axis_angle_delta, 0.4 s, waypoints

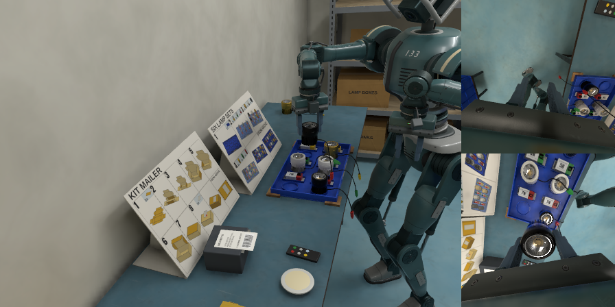R 487 60 1056, 0 0 -100, -100 8 0, 58. L 310 335 1058, 0 0 -100, 70 -71 0, 39. Base. Camera 968 1135 1605, -16 -87 -47, -97 23 -10

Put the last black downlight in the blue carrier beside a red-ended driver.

right position: 8.1 -5.9 -12.1; rotation: 0.00 0.05 1.00 0.7; gripper: 5.2
left position: 0.0 0.0 0.0
base: 0.0 0.0 0.0
